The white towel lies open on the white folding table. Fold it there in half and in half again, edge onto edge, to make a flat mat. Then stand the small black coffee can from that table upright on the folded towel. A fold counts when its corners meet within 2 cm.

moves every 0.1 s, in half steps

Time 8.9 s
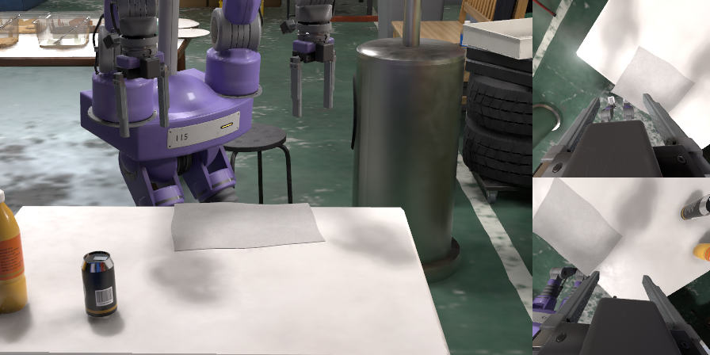C520 R446617621500600500427500432080e428516715 L527617652500600500427500432080e500526749

hold
R516510500500506500500 L488510501498506500500
R538524498500514500500 L470526503492514497500
R561536496500520500500 L455538505488520495500
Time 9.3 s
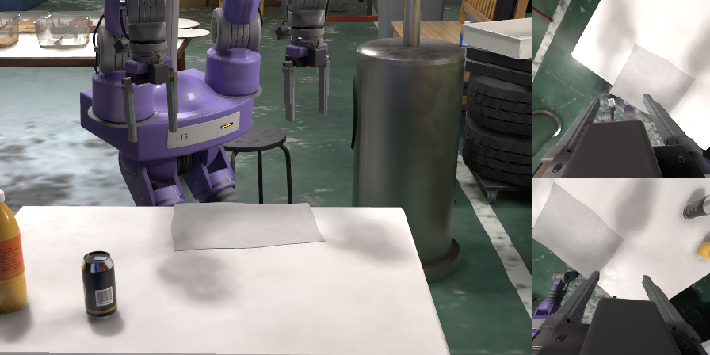C520 R451621621500600500423500437080e428516713 L523621653501600496423499437080e499526750

R573544498500526500500 L445546506487526493500
R581548497500530500500 L439552504485530492500
R583550497500530500500 L437554505485530492500
R583550497500528498500 L437554505485528492500
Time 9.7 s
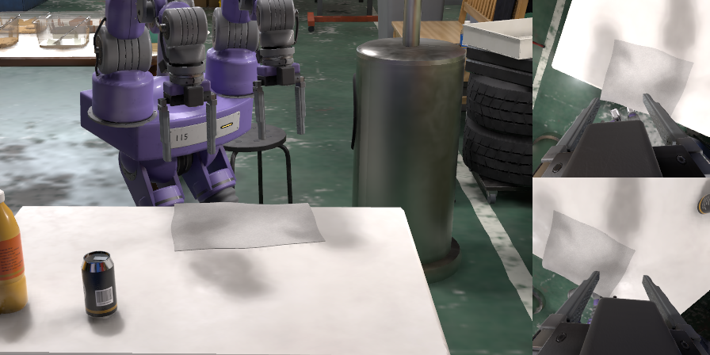C520 R469631620499600500411500455080e433519704 L509633654505599484411498455080e495523753

R581552497500530498500 L437554505485528494500
R579554496500530500500 L439556506487530495500
R575558498500528500500 L443558504487530493500
R567560497500526498500 L451558503487526493500
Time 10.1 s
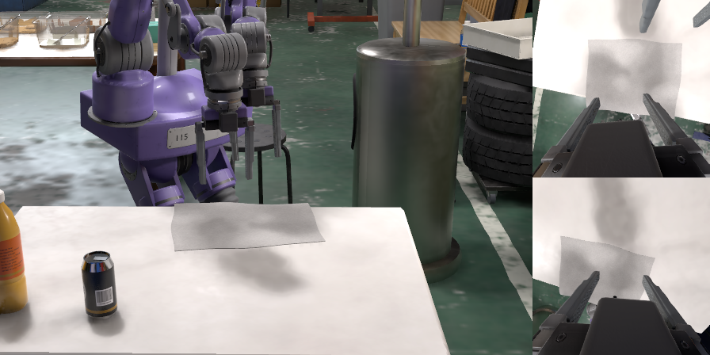C520 R485644619500600500403500476080e442525694 L497645655506596472403499476080e492524751

R555562498500526498500 L457556503487524495500
R540560498500520500500 L468554503490518497500
R528558499 L478552502496510500500
R518552500 L484546502
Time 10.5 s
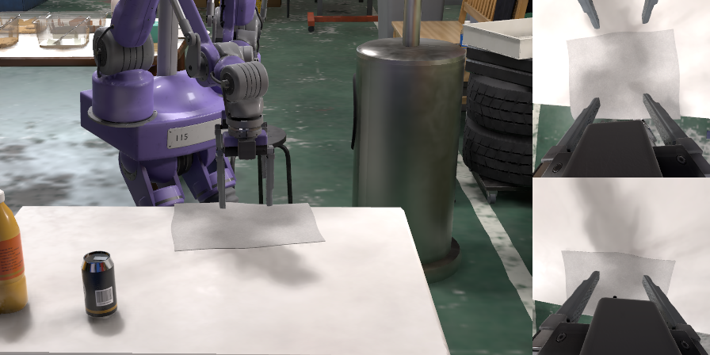C520 R493657619500600500401500487080e449533686 L490657656504594466401500487080e491527744

R510544499500500498500 L490540501
R504530500 L496526502500500500500
hold
R500502500 L500502500
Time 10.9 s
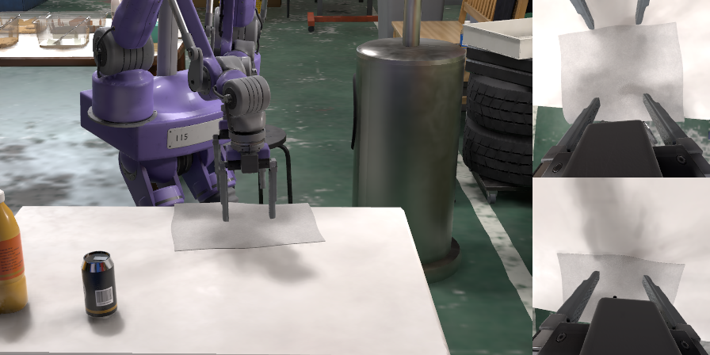C520 R494662619500600500401500487080e452536683 L489661656504594466401500487080e491530740

hold
hold
R500512500 L500512500
R500532502 L500532500
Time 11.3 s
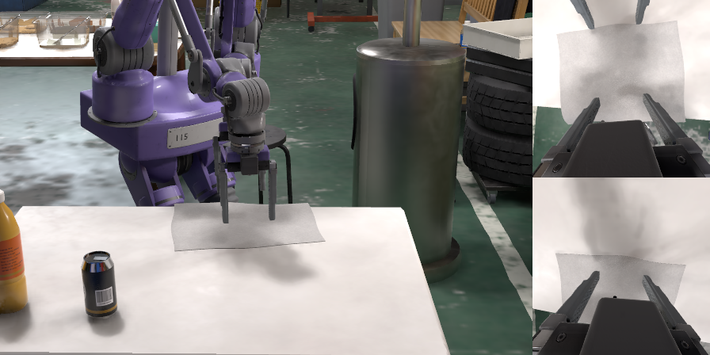C520 R494664619500600500401500487080e452537682 L489663656504594466401500487080e491531739

R500546502 L500546500
R500546500 L500546498
R500538500 L500538500
R500530502 L500530502
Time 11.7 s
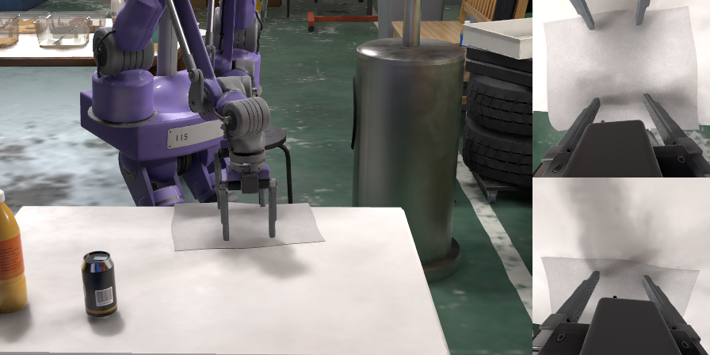C520 R494673619500600500401500487080e455542678 L489672656504594466401500487080e491537732

R500518502 L498520502
R500508500
hold
hold
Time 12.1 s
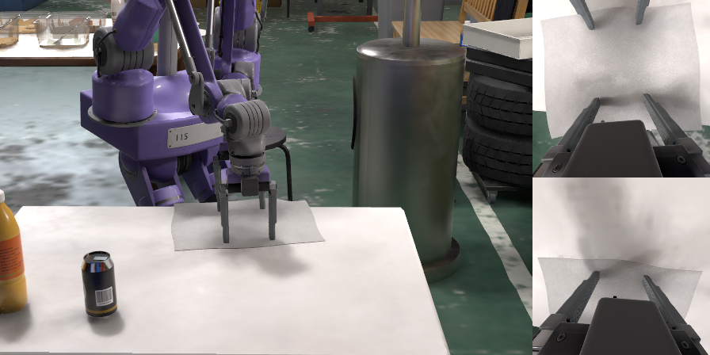C520 R494674619500600500401500487080e456543677 L489673656505594466401500487080e491538730

hold
hold
R502504498 L500506496
R502504498500500500490 L500504496500500500490
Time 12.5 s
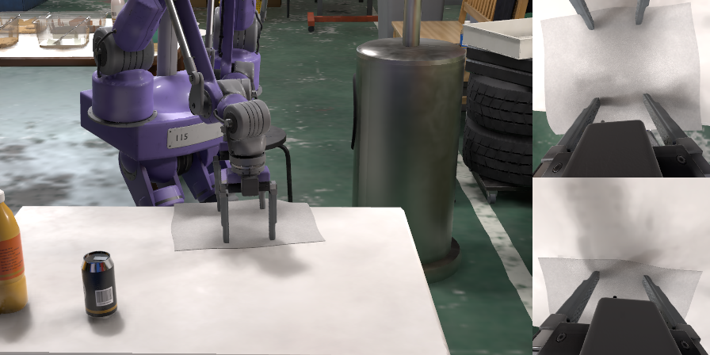C520 R494674619500600500401500487080e456543677 L489673656505594466401500487080e491538731

R500502498500500500490 L500504498500500500490
R500502498500500500490 L500504498500500500490
R500502498500500500490 L500504498502500500490
R500502498500500500490 L500504498502500500490
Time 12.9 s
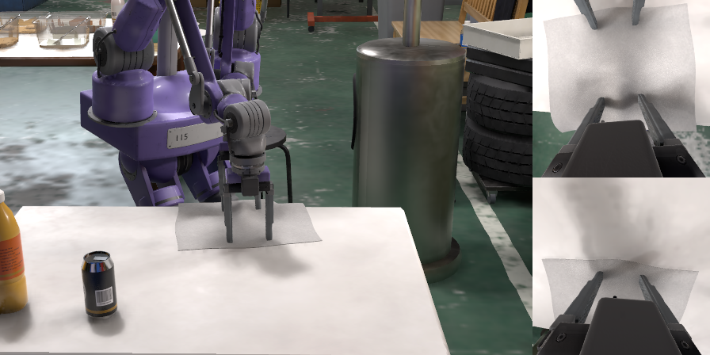C520 R494674619500600500401500487067e456543677 L489673656505594466401500487061e491538731

R500502498500500500490 L500504498500500500490
R500502498500500500490 L500504498500500500490
R500502500500500500490 L500504500500500500490
R500502500500500500490 L500504500500500500490
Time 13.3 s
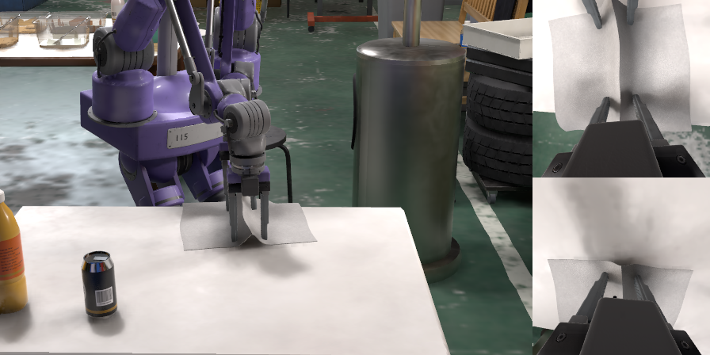C520 R494674619500600500401500487047e456543677 L489673656505594466401500487042e491538731

R500502498500500500490 L500504500500500500490
R500502498500500500490 L500504498500500500490
R500502498500500500490 L500504498500500500490
R500502498500500500490 L500504500500500500490
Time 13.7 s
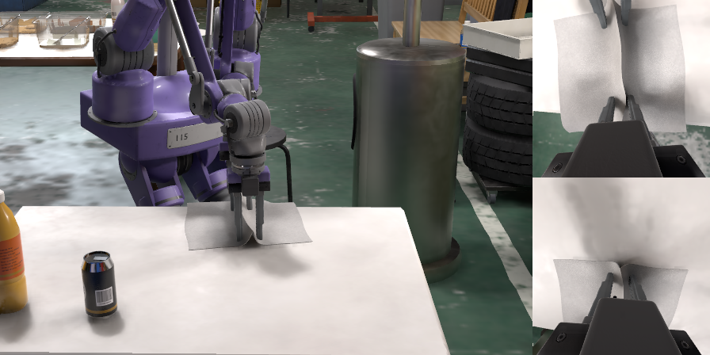C520 R494674619500600500401500487022e456543677 L489673656505594466401501487022e491538730

R500502498500500500490 L500504500502500502490
R500502498500500500490 L500504500502500502490
R500502498500500500491 L500504498500500500493
R500502500500500500494 L500504498500500500494
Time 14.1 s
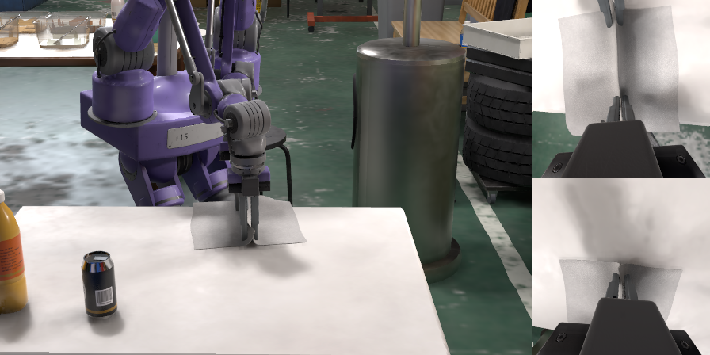C520 R494674619500600500401500487003e456543677 L489673656505594466401500487003e491538731

L498504500500500500495
hold
hold
hold
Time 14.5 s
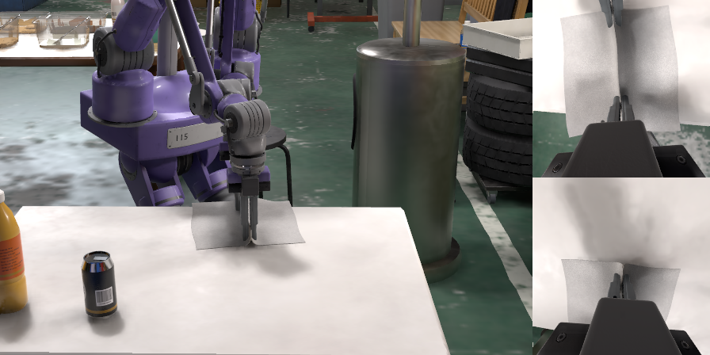C520 R494674619500600500401500487003e456543677 L489673656505594466401500487002e491538731

R500502498
hold
hold
hold
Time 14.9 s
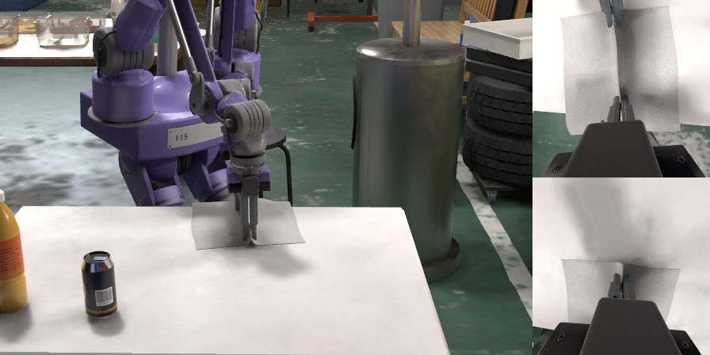C520 R494674619500600500401500487003e456543677 L489673656505594466401500487002e491538731

hold
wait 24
R498500498 L498502498
R494488499 L494488499
R488470499 L488470501
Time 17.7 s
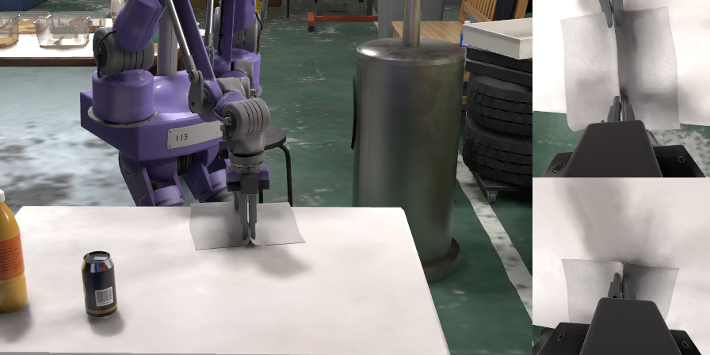C520 R494672619500600500401500487003e455542678 L489671656505594466401500487002e491538731

R480450502 L484452502500502500500
R475438503500504500500 L479440504500504500500
R470434501500508500500 L480434502500506500500
R466432500500510500500 L480432502500510500500
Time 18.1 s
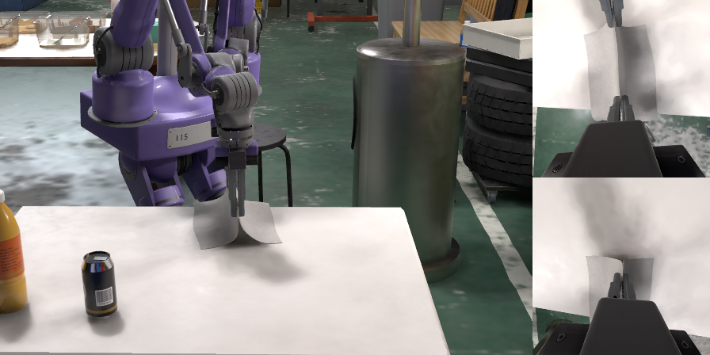C520 R489660619500600500401500490003e449534684 L485660656504594466401500489002e489530741

R466434500500512500500 L482434502500512500500
R470438501500512500500 L484436502500512500500
R476444501500510500500 L488442503500510500500
R484450502500508500500 L492450501498508500500
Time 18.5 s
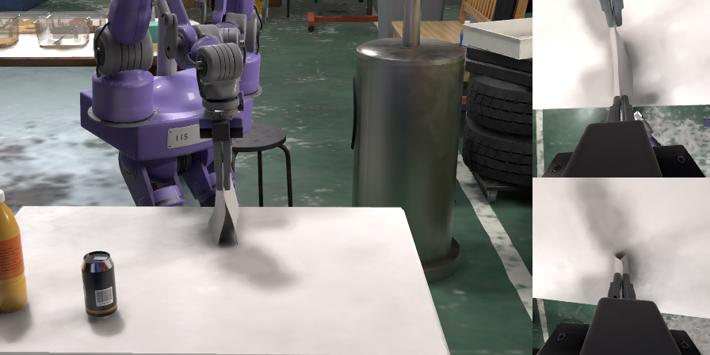C520 R482645620500600500400500499003e443526692 L481645657501594466400501498002e489523752

R498462500500506500500 L506462501498508502500
R510474499500506500500 L518474500500506502500
R510488499 L516488500
hold
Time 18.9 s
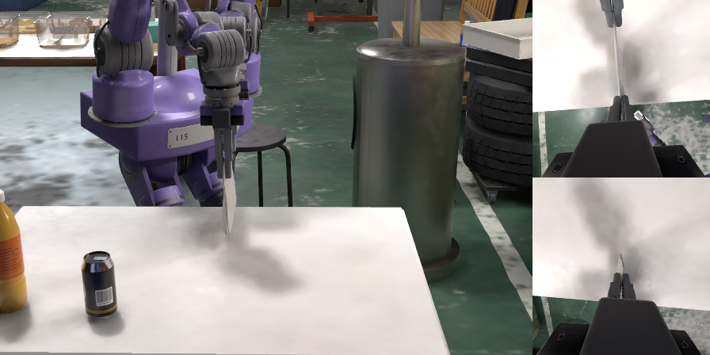C520 R483640620500600500400500502003e441524695 L484640657499594466400500502002e490521757

R500500500
hold
hold
hold
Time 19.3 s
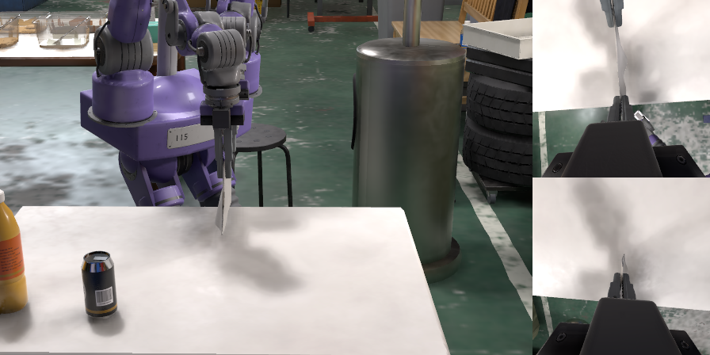C520 R483640620500600500400500502003e441524695 L484640657499594466400500502002e490521757

hold
L500500500
hold
hold
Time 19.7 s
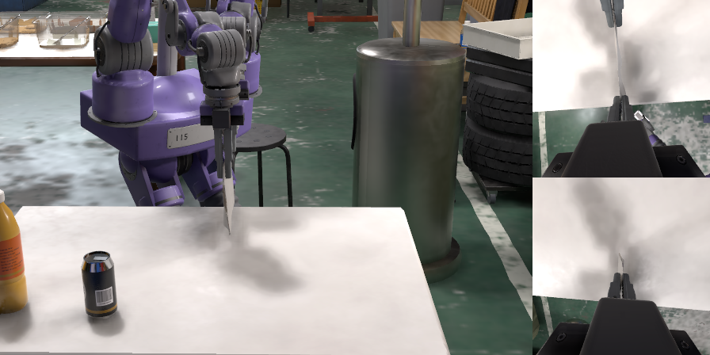C520 R483640620500600500400500502003e441524695 L484640657499594466400500502002e490521757

hold
hold
hold
hold
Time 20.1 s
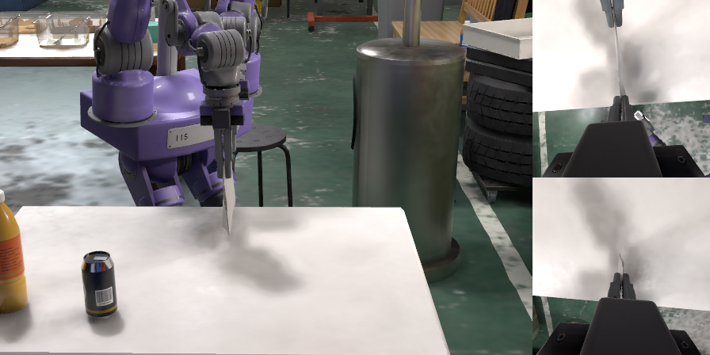C520 R483640620500600500400500502003e441524695 L484640657499594466400500502002e490521757

hold
hold
hold
hold
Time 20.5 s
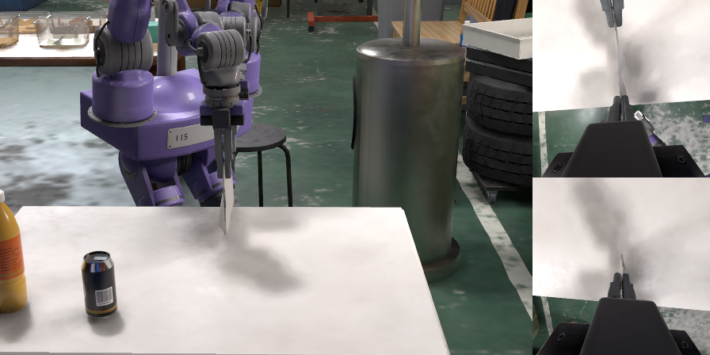C520 R483640620500600500400500502003e441524695 L484640657499594466400500502002e490521757

hold
hold
hold
hold
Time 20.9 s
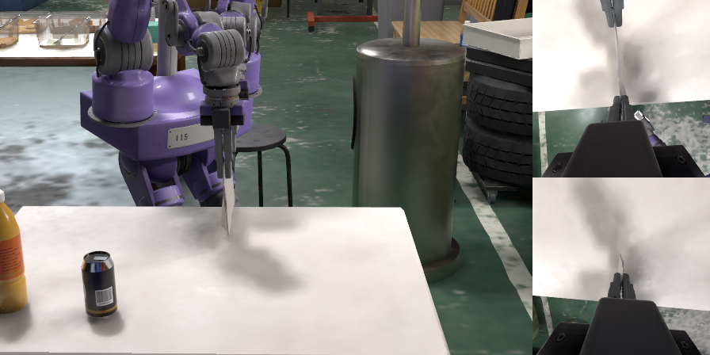C520 R483640620500600500400500502003e441524695 L484640657499594466400500502002e490521757

hold
hold
hold
hold
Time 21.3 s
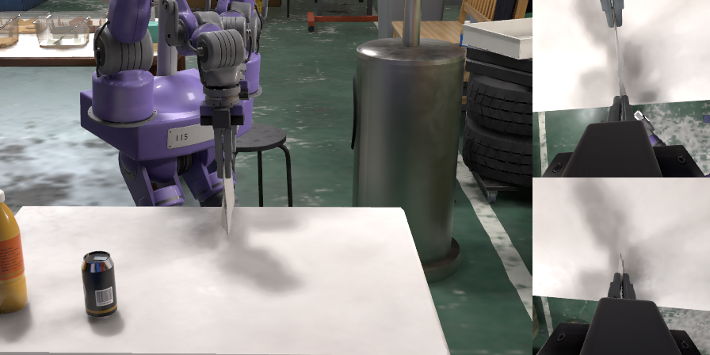C520 R483640620500600500400500502003e441524695 L484640657499594466400500502002e490521757

hold
hold
R528500499 L528500499
R559502498500500502500 L557502498
R574506500499500506500 L575506498500502504500
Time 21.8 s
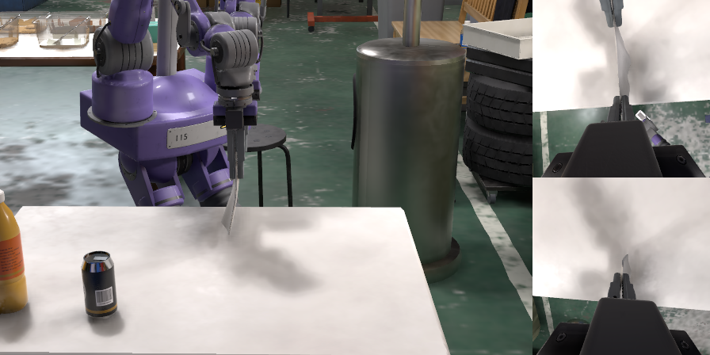C520 R489641620500600500400500502003e443526694 L489640657499594466400500502002e491521757

R576510500501500510500 L577510498501502510500
R573520498500500514500 L572520500500500516500
R569532497500500518500 L568530499500500518500
R562542499500500520500 L564542499500500520500
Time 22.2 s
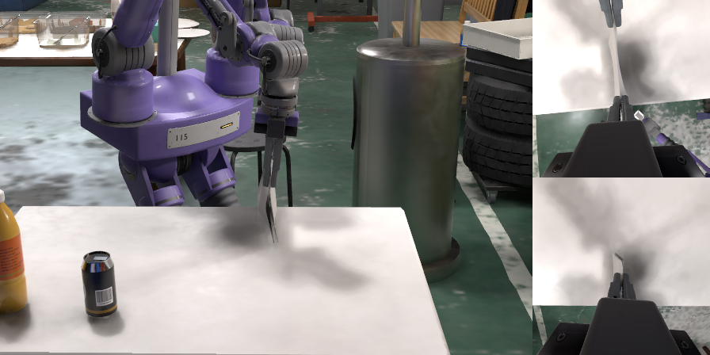C520 R506646619487599500401487502003e454534688 L507645656487593466401487502002e497524753

R558550500500500522500 L561550498500500520500
R556552500500500522500 L556552500502500520500
R554554500500500520500 L554552500502500522500
R554554500500500520500 L554554500502500522500
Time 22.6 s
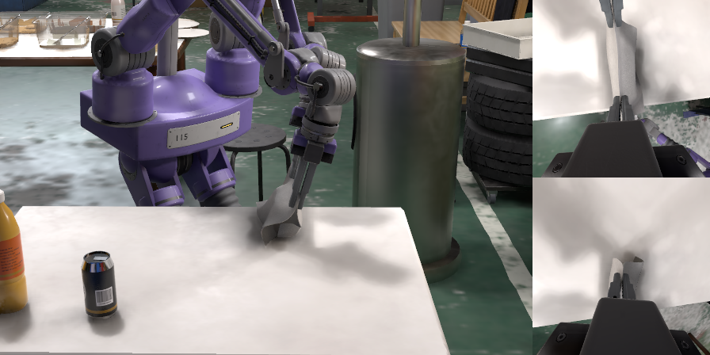C520 R518658619471596500404471502003e468549681 L519657656472590466404471502002e507532743

R555552498500500520500 L554552500500500520500
R555544498500500520500 L556546500500500518500
R554538500500500518500 L554538500502500518500
R550530499500500516500 L550530499502500516500
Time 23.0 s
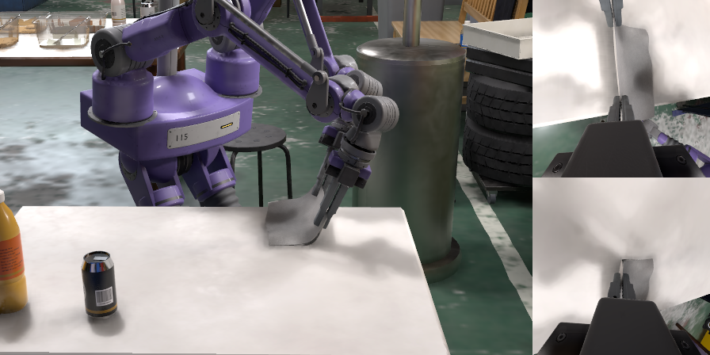C520 R530667619458591501409458502003e480570678 L531666656460585467409458502002e518543736

R544524499501500512500 L544522499500500514500
R536516500499500508500 L538516498
R530512499500500504519 L530512499500500504519
R518506500 L518506500
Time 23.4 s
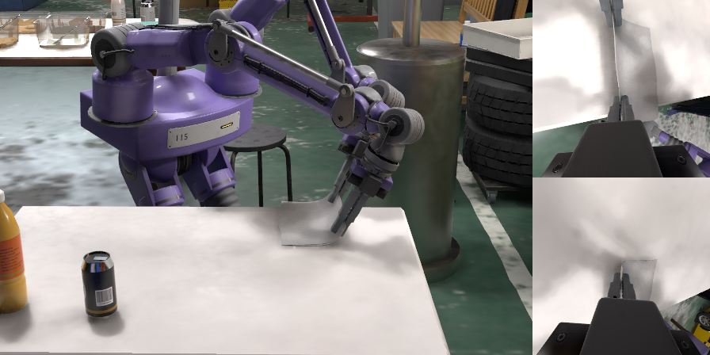C520 R538670618453588501412453502010e486589678 L539670656455583467412453502002e525550734

hold
hold
hold
hold
hold
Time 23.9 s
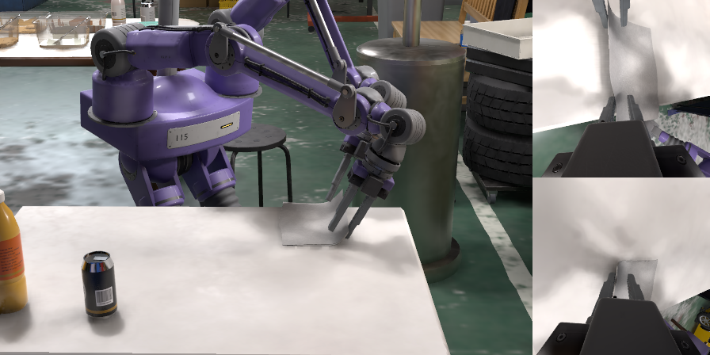C520 R538670619453588501412453502022e486590678 L539670655455583467412453502021e525551734

hold
hold
R516490500499500490500 L520486500500500486500
R534478500500500480500 L540470500499500472500
R536466500501500474500 L542454501500500466500
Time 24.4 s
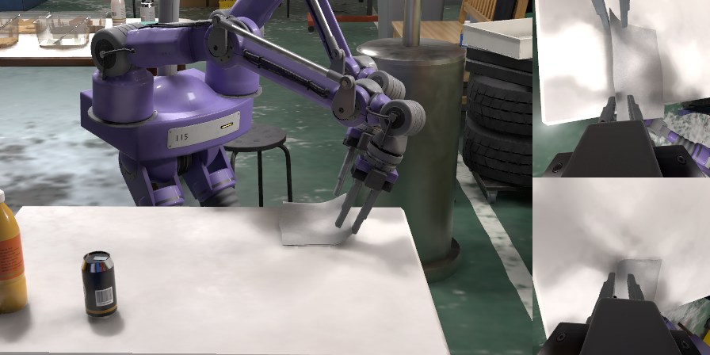C520 R543667619462592501408462502022e486586678 L545665655466588467406465502021e523547736

R534460500499498472500 L538446500502500464500
R526456499499492474500 L526438501504500464500
R520452500498484480500 L516436504504500466500
R510444503499476488500 L519436514507500477500
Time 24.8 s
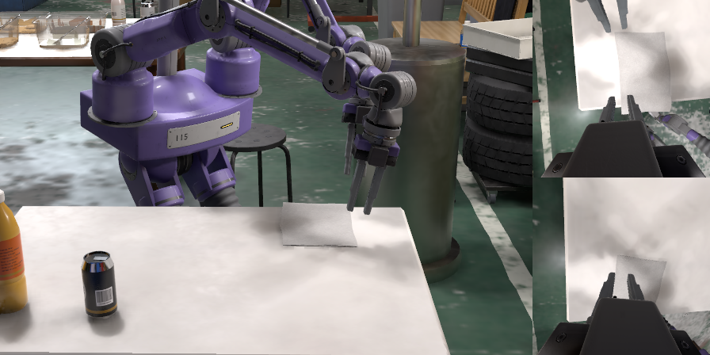C520 R548657618478598498403478494022e482571680 L550652656489594469401489502021e515535743

R501442510499470494504 L529440529507500491505
R491450525498466504500 L541454545506500497500
R486460541497466512507 L551468554508500497514
R478474552496468516500 L554480558508500497500
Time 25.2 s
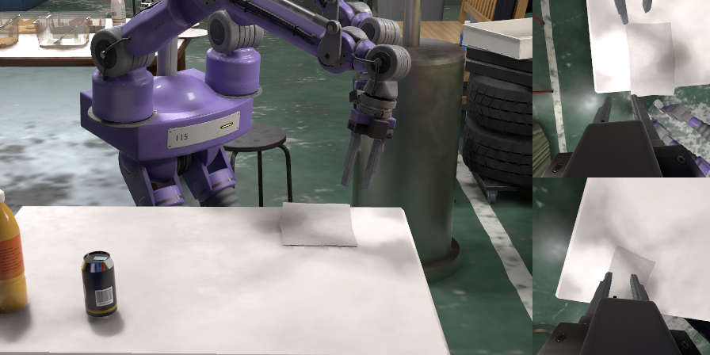C520 R546647625476596490408474471033e479558685 L560643666492596475400493502035e513530751

R474490558496468518508 L556486560508500497509
R473498560496466518500 L554488562508500499500
R475502560496466518507 L554488560508500499509
R475504560496468518500 L554490560508500497500
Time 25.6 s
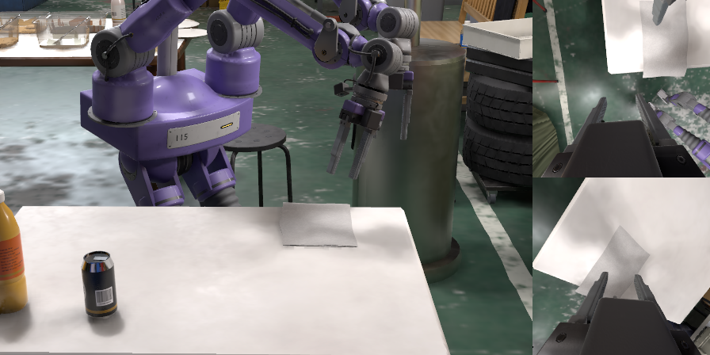C520 R540647638467592480422462450048e477549694 L572640679494598480400494502053e515528755

R473504560496468518508 L556490560508500497509
R474504558496468518500 L556488560508502497500
R473504560496468518507 L554488560508502497509
R475504560496468516500 L554488560508500497500
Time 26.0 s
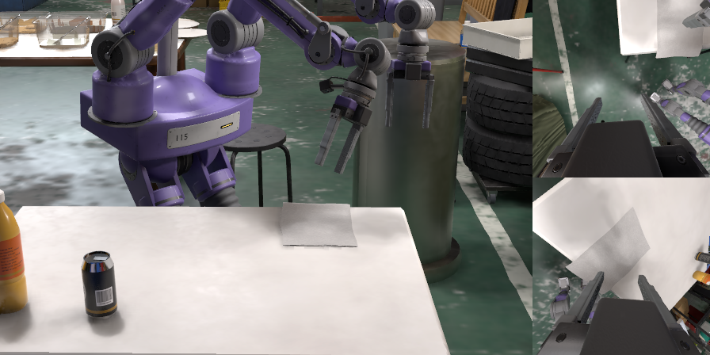C520 R534647651462587468442451435063e476543701 L584637692496599486400496502072e517528758

R475504560496468516507 L556488560508500497508
R474504558498468518500 L556490560508500497500
R474504558498468518500 L554490560508500497500
R473504560496468518500 L554488560508500497500
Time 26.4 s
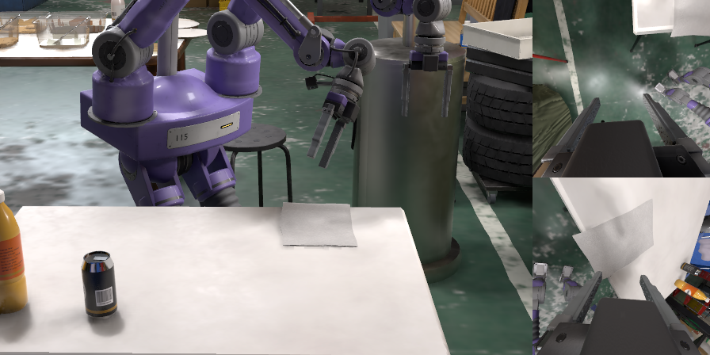C520 R529648664461581457466444424070e475539708 L596635705497600492400498502080e520528761

R473502560496468516500 L554488560508500497500
R476504556496470516500 L552490558508500497500
R479504550496472516500 L549490552508500497500
R481504542497476512500 L541492545506500497500
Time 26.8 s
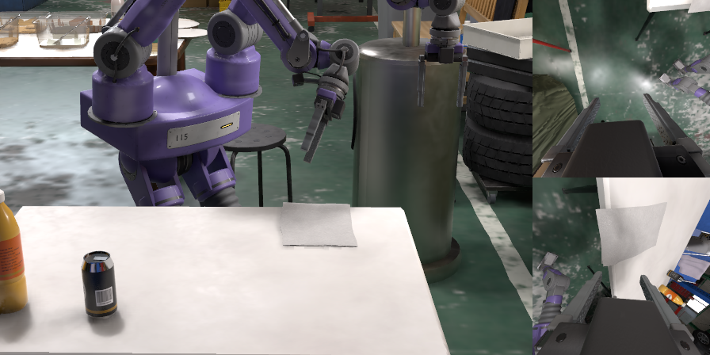C520 R524649674463576447488439421070e474536715 L606633716499600497400499502080e523529763

R484502535499480510500 L532494536506500499500
R490500521 L518496520
hold
R500502498500500500500 L500500500
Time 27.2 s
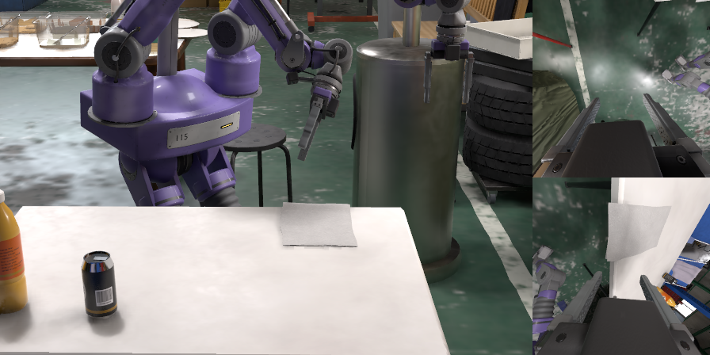C520 R522649679465574443498438421070e474535717 L610632721500600500400500502080e525530764

hold
R500504500498500500500
R500522498486500500500
R501540494474500501500
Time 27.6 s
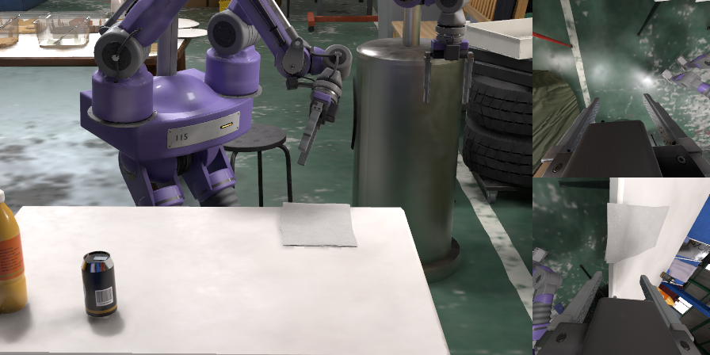C520 R522653679465570438499433426070e476538718 L610632721500600500400500502080e525530764

R501548494468498501500
R499550494466498500500
R499552494466498500500
R499552494466498500500
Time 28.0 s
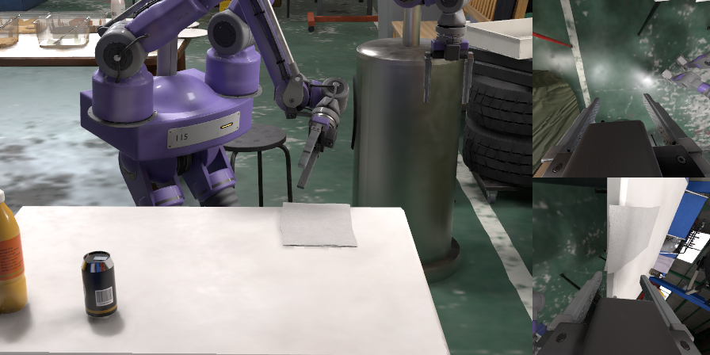C520 R522664677466551421500416445070e490553721 L610632721500600500400500502080e525530764

R499552492470500499500
R499552488478500500500
R499548476488500501500
R498540464
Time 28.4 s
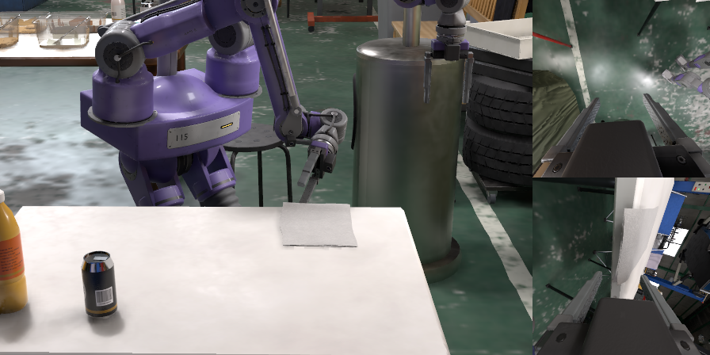C520 R522674673466540415500409458070e498570722 L610632721500600500400500502080e525530764

R499522456
R499508458
R500502464
R501498474500500500490
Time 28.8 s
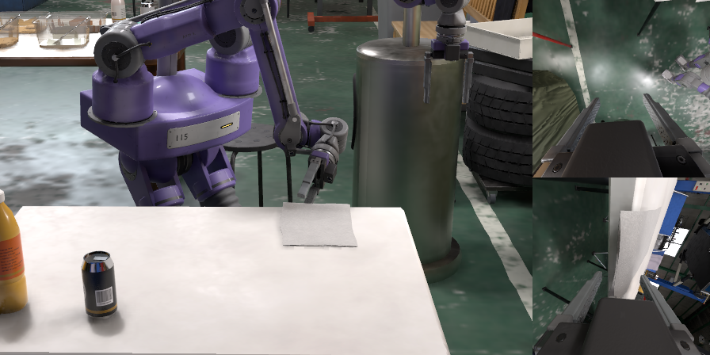C520 R521676664466540415500409458070e499572717 L610632721500600500400500502080e525530764

R501490488
R500480502500498500480
R499476510
R501478512500500500488
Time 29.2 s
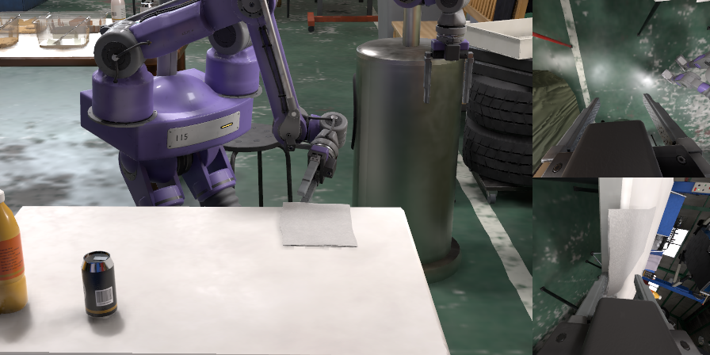C520 R521672665466540415500409458042e497569717 L610632721500600500400500502080e525530764

R501482512
R501486510500500500484
R499496508
R499506508500500500485
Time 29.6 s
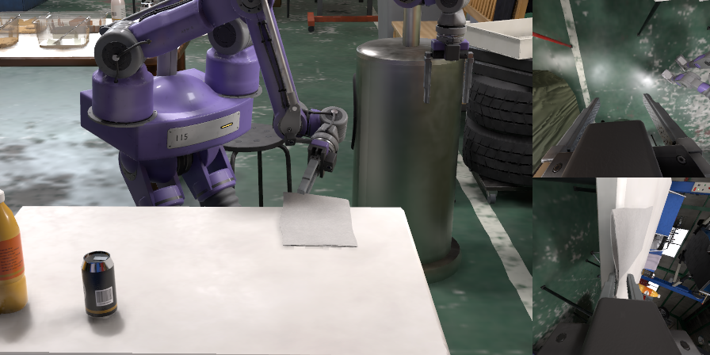C520 R521670667466540415500410457020e497567718 L610632721500600500400500502080e525530764

R499512508
R501514508
R502510504500500500497
hold
